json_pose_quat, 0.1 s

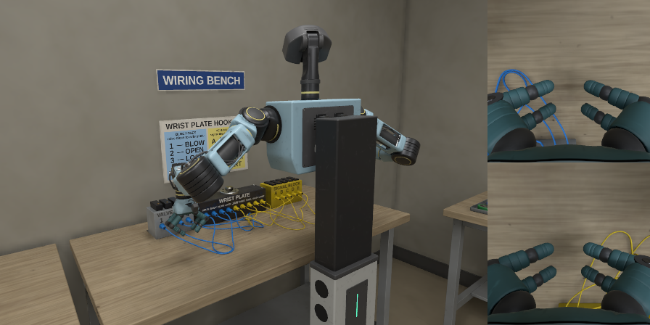R 241 -390 115, -8 0 -100, -2 100 0, 35, tips 19 -25 110, 19 25 110, -19 25 109, -19 -25 109. L 243 389 114, -8 0 -100, 3 100 0, 35, tips 19 26 110, 19 -25 110, -19 -25 110, -19 25 109. Base. Camera -770 821 574, 82 -54 -19, -56 -83 -3
{"right": {"position": [0.241, -0.390, 0.115], "rotation": [0.042, 0.008, -0.999, 0.002], "gripper": 0.035, "thumb": [0.019, -0.025, 0.110], "index": [0.019, 0.025, 0.110], "middle": [-0.019, 0.025, 0.109], "ring": [-0.019, -0.025, 0.109]}, "left": {"position": [0.243, 0.389, 0.114], "rotation": [0.039, -0.013, -0.999, 0.000], "gripper": 0.035, "thumb": [0.019, 0.026, 0.110], "index": [0.019, -0.025, 0.110], "middle": [-0.019, -0.025, 0.110], "ring": [-0.019, 0.025, 0.109]}, "base": [0.000, 0.000, 0.000]}

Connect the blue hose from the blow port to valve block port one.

{"done": true}
